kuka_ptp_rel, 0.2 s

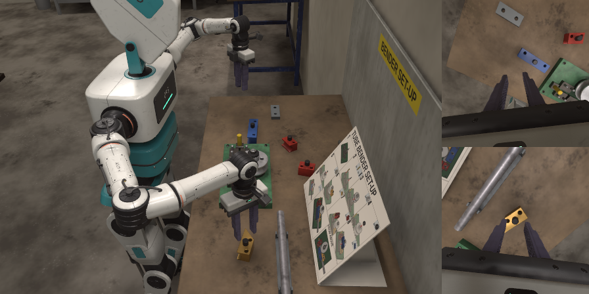R joints 90 59 -92 104 -90 88 -86, 452 -299 99, 0 0 -100, -76 -65 0, 42. L joints 109 86 -89 122 -78 106 -97, 327 387 210, 0 -1 -100, 71 -70 0, 35. Torso joints 404. Base. Camera 602 -1100 1038, -20 77 -60, 98 21 -6

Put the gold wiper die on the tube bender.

R: PTP_REL {A1 -1.30, A2 -0.08, A3 -0.44, A4 0.04, A5 -1.02, A6 -1.35, A7 0.16}
L: PTP_REL {A1 0.00, A2 -0.05, A3 -0.01, A4 -0.03, A5 0.00, A6 0.00, A7 0.03}
